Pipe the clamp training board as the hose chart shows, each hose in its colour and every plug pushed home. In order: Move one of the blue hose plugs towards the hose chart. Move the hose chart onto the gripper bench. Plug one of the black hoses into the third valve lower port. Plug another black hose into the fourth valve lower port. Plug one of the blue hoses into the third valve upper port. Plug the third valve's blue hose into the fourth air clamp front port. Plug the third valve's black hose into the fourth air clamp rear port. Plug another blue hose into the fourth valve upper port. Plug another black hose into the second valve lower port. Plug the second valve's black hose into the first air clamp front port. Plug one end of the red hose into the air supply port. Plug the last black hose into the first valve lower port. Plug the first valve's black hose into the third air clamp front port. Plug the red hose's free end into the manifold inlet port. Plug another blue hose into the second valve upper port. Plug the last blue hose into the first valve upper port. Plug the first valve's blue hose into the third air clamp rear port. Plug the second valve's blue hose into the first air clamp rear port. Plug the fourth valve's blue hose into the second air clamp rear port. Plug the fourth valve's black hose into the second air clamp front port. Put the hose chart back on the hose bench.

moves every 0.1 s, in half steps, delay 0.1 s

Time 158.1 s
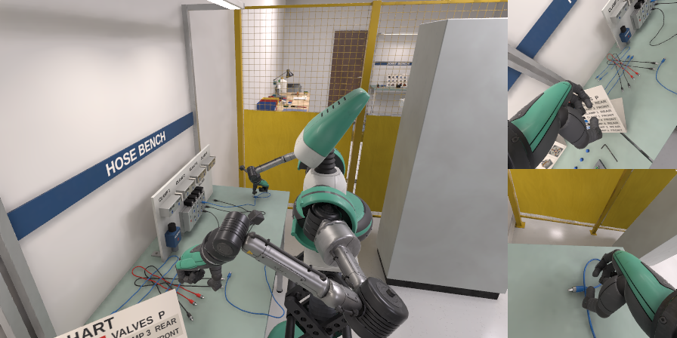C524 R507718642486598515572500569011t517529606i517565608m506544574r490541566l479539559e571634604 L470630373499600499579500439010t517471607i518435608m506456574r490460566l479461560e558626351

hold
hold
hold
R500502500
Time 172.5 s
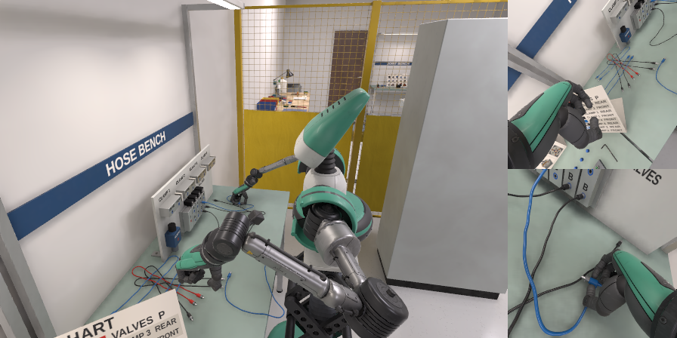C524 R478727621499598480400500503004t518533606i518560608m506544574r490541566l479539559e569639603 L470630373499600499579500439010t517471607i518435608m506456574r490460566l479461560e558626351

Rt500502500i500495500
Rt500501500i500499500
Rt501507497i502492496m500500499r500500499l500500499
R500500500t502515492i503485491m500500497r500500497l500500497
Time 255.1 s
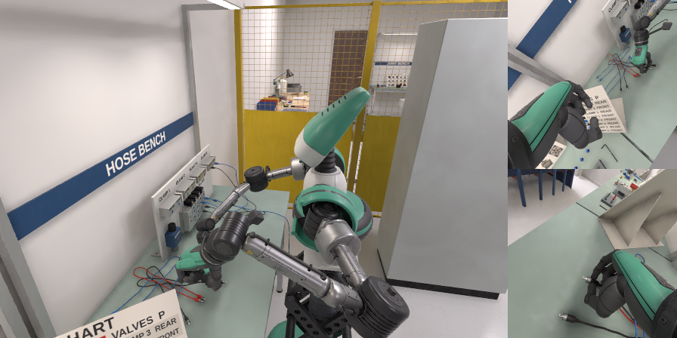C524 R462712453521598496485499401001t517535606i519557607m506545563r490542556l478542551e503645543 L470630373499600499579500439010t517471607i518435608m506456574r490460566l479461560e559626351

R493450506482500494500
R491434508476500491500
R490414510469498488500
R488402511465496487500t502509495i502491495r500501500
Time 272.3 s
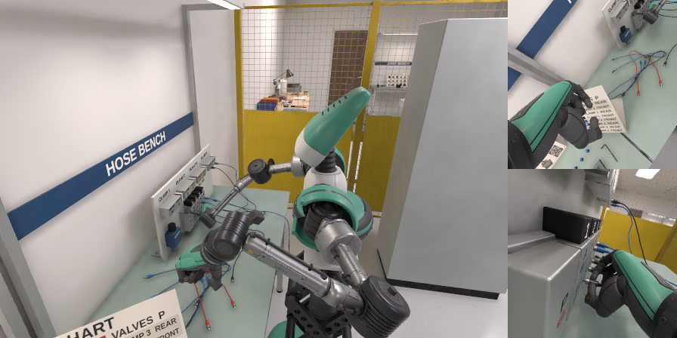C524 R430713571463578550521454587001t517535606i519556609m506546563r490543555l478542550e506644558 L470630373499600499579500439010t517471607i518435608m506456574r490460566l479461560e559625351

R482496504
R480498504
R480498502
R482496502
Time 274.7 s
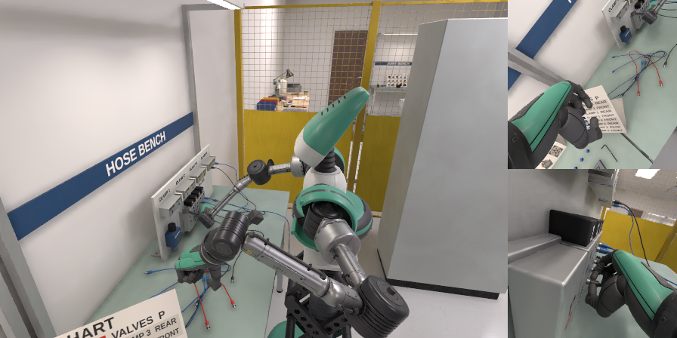C524 R429713572463578550521454586000t516536607i519556609m506546563r490543555l478542550e506644558 L469630373500600499579500439010t517471607i518435608m506456574r490460566l479461560e559625351

hold
R502498500
hold
hold
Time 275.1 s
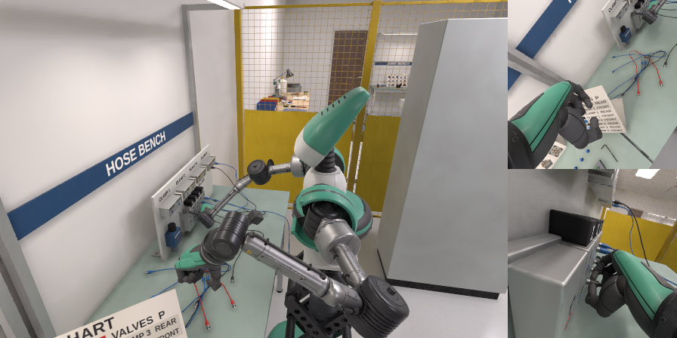C524 R429713572463578550521454586000t516536606i519556609m506546563r490543555l478542550e506644558 L469630373500600499579500439010t517471607i518435608m506456574r490460566l479461560e559625351

hold
R500498500
hold
hold
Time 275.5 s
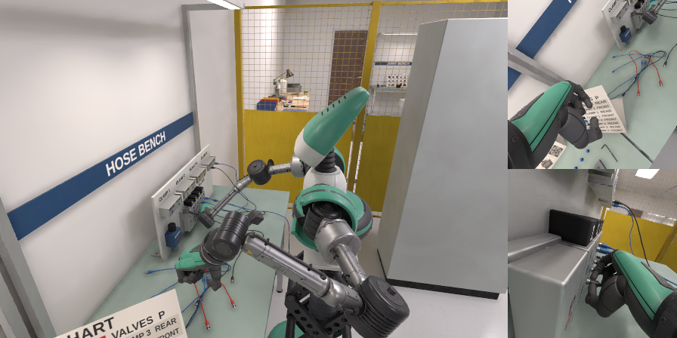C524 R429713572463578550521454586000t516536606i519556609m506546563r490543555l478542550e506644558 L469630373500600499579500439010t517471607i518435608m506456574r490460566l479461560e559625351

hold
hold
hold
hold
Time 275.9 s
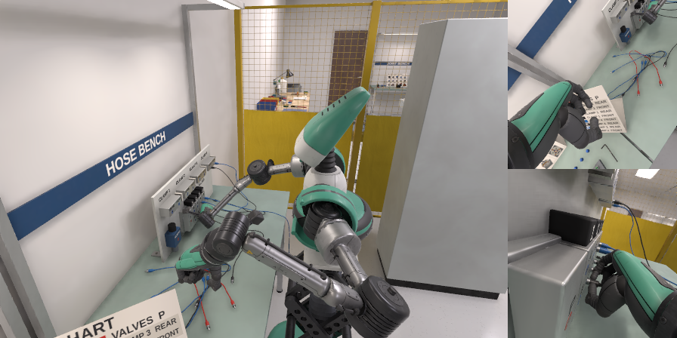C524 R429713572463578550521454586000t516536606i519556609m506546563r490543555l478542550e506644558 L469630373499600499579500439010t517471607i518435608m506456574r490460566l479461560e559625351

hold
R500500500t503518488i504482487
Rt501509496i501491495
Rt500499500i501500500
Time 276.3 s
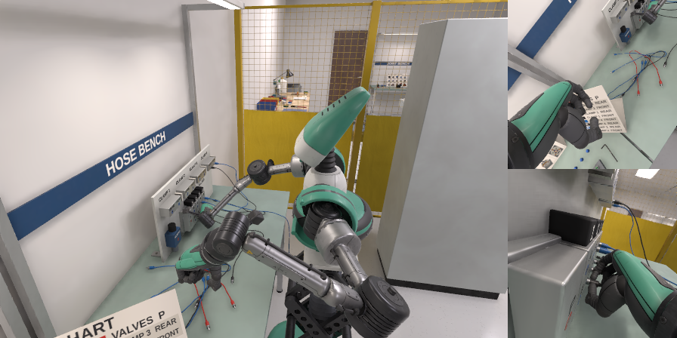C524 R429713572463578550521454586000t516536606i518556609m506546563r490543555l478542550e506644558 L470630373499600499579500439010t517471607i518435608m506456574r490460566l479461560e559625351

Ri500501500
Rt500498500i500502500
Rt500498500i500502499
Rt500496501i500504500
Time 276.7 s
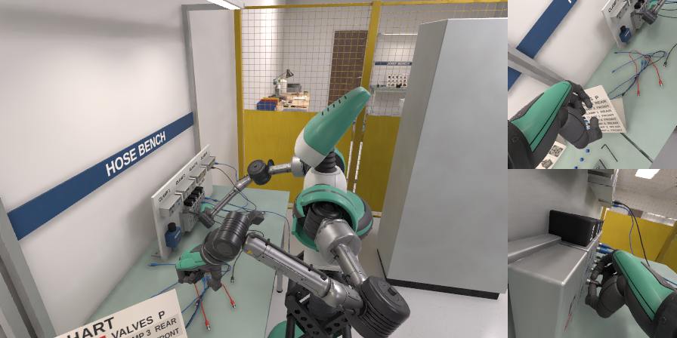C524 R429713572463578550521454586003t516534606i518558609m506546563r490543555l478542550e506644558 L470630373499600499579500439010t517471607i518435608m506456574r490460566l479461560e559625351

Rt501492500i499508499m500499505r500498504l500498503
Rt501495500i499506499m500498507r500496505l501497504
Rt501499499m500498507r500499505l500498504
Rt501502500m500500506r500500503
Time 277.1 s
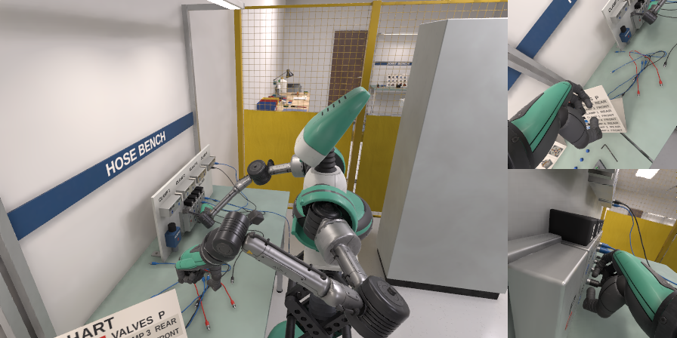C524 R429713572463578550521454586012t516527607i518565608m506544568r490540559l478540554e506644558 L470630373499600499579500439010t517471607i518435608m506456574r490460566l479461560e559625351

R511494494500498498500m500500504r500500502l501498503
R523490485499496496500i500499500m500500503r500500502l501498503
R533486475496486489500r500500502
R536486466490476480500r500500502
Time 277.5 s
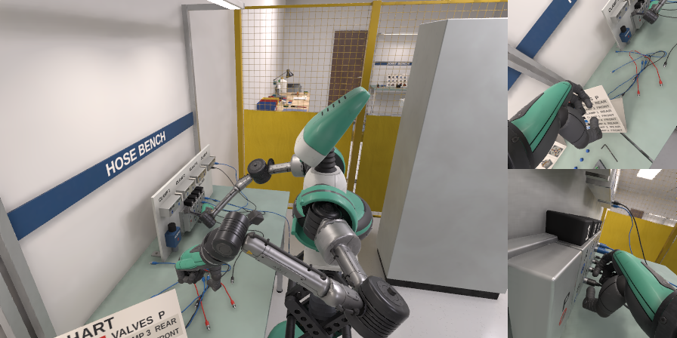C524 R432712569463579549518454587010t517529607i518565608m506543573r490541562l479538557e507642562 L469630373500600499579500439010t517471607i518435608m506456574r490460566l479461560e559625351

R543484450486466472500r500500502l500501501
R549484432485458468500r500500502e519454549
R555486413483454467500r500500502l500501501e517456539
R556488398483450467500l500501501e512464526
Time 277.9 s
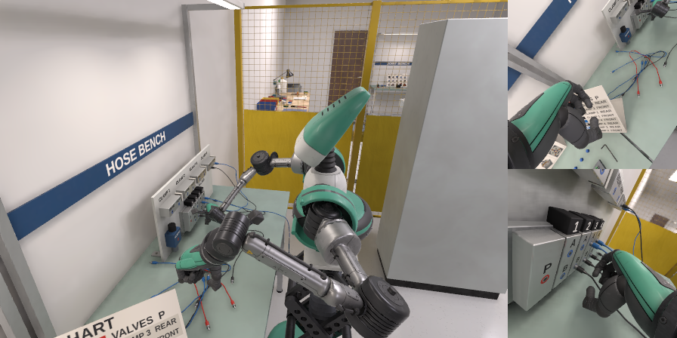C524 R441710557469589532487462592010t517529607i518565608m506543574r490541565l478539558e511633572 L470630373500600499579500439010t517471607i518435608m506456574r490460566l479461560e559626351

R559490385484450471500e507472515
R562490378484448473500e501478504
R559492373485448477500e494486493
R553498372487448478500e488494484
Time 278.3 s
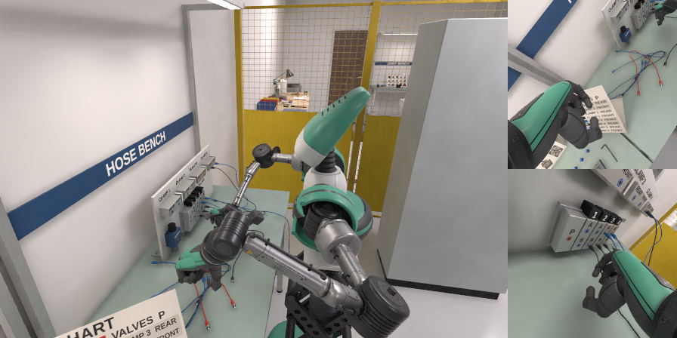C524 R454708533480597513449478583010t517529607i518565608m506543574r490541566l478539559e512628573 L470630373499600499579500439010t517471607i518435608m506456574r490460566l479461560e559625351

R548504371486448481500e482496473
R549508373486448483500e482500471
R547510375485446487500e484504471
R548510377486442491500e486508474
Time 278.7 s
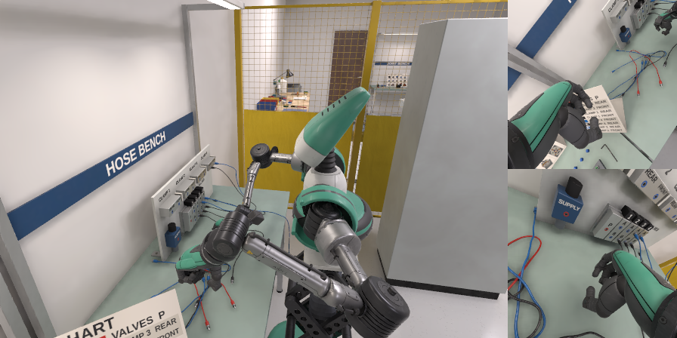C524 R465709507490600498421493560010t517529607i518565608m506543574r490541566l478539559e508628568 L470630373500600499579500439010t517471607i518435608m506456574r490460566l479461560e559625351

R546516388484440493500e489510476
R540522401485440497500e492512481
R530526422485446499500e496512491
R522524440486452503500e500510498
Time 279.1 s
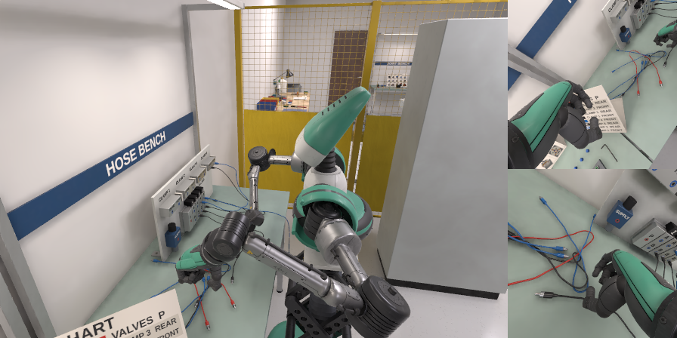C524 R474712484498599486403501523010t517529607i518565608m506543574r490541566l478539559e506630563 L470630373499600499579500439010t517471607i518435608m506456574r490460566l479461560e559625351

R514526460490466502500
R509528474493478504500
R503524485
R503514495498496500500
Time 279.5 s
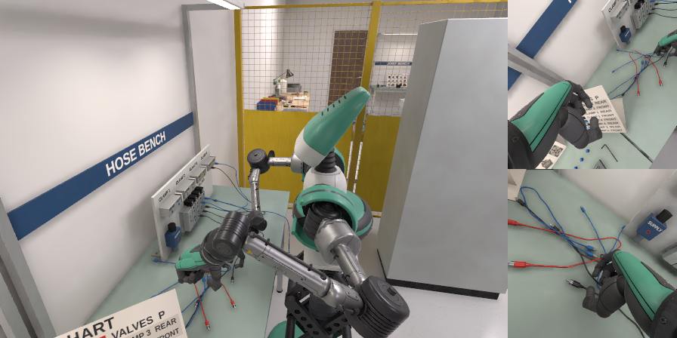C524 R477718476500598480400500502010t517529607i518565608m506543574r490541566l478539559e506634562 L470630373499600499579500439010t517471607i518435608m506456574r490460566l479461560e559626351

R500502500
hold
hold
hold
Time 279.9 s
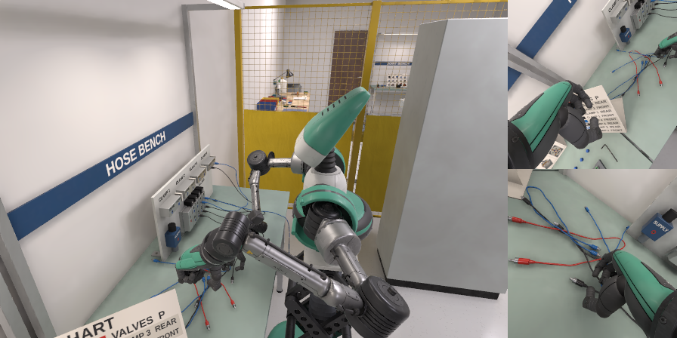C524 R477719476500598480400500501010t517529607i518565608m506543574r490541566l478539559e506634562 L470630373499600499579500439010t517471607i518435608m506456574r490460566l479461560e559626351

hold
R500510492
R498520482
R499526476498500502500
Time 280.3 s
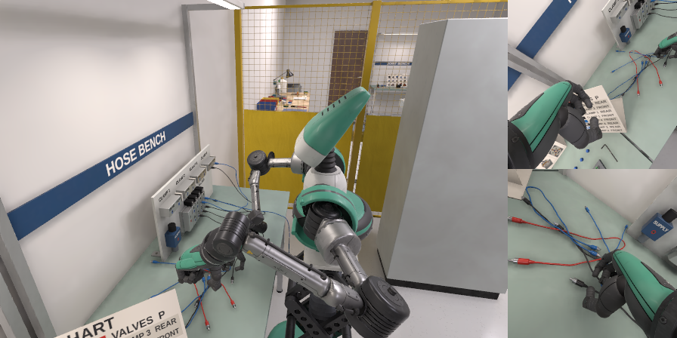C524 R477720475500598480400500501010t517529607i518565608m506543574r490541566l478539559e505636561 L470630373499600499579500439010t517471607i518435608m506456574r490460566l479461560e559626351

R497524478
R499526486e496516482
R499524496e498512488
R502518500
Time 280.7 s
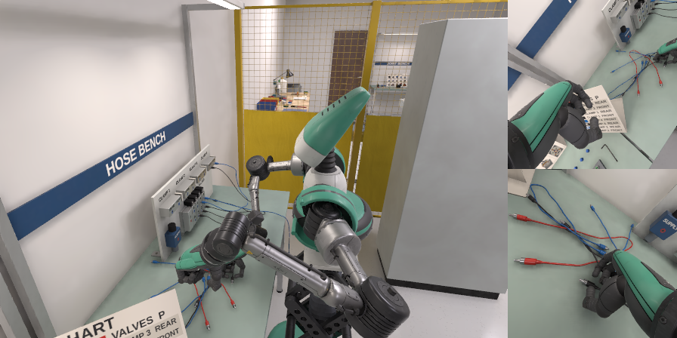C524 R476725471499598479400499501010t517529607i518565608m506543574r490541566l478539559e505639557 L470630373499600499579500439010t517471607i518435608m506456574r490460566l479461560e559626351

R502512502
hold
hold
Rt500503500i500497500
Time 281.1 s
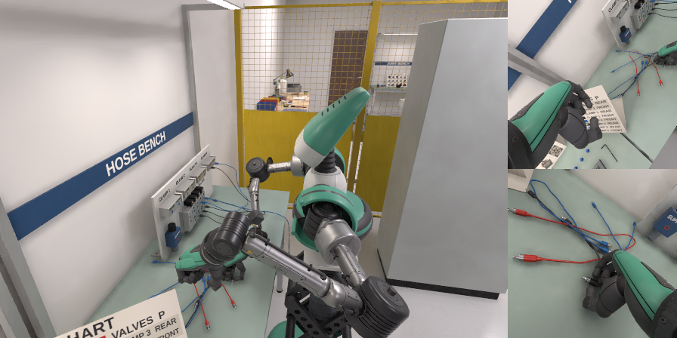C524 R477727471499598479400499501010t517529606i518565608m506543574r490541566l478539559e505641557 L470630373499600499579500439010t517471607i518435608m506456574r490460566l479461560e559626351

Rt500505500i500495500
Ri500495500
Ri501495500
Ri501495500
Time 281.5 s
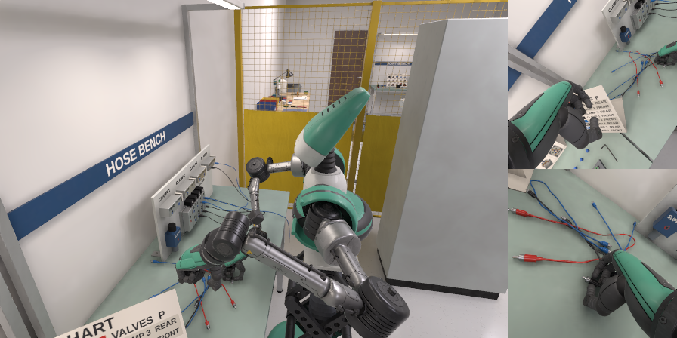C524 R477727471499598479400499501003t517534606i518560608m506543574r490541566l478539559e505641557 L470630373499600499579500439010t517471607i518435608m506456574r490460566l479461560e559626351

Ri500499500
Rt501506497i501492496m500500499r500500499l501500499
Rt502514492i503485491m500500497r500500497l501500497
Rt503520487i505480486
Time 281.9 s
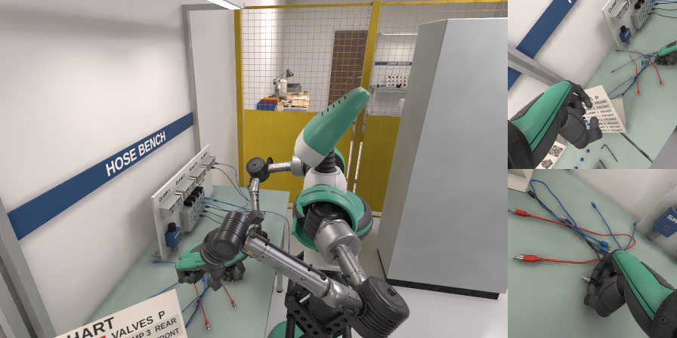C524 R477727471499598479400499501001t517535606i518557608m507543573r490541565l479539559e505641557 L470630373499600499579500439010t517471607i518435608m506456574r490460566l479461560e559626351

Ri504481487m500500497r500500497l501500497
R500498500m500500497r500500497l500500498
R500490500t502519489m500500497l500500498
R500478500i504481487m500500497r500500497l500500498
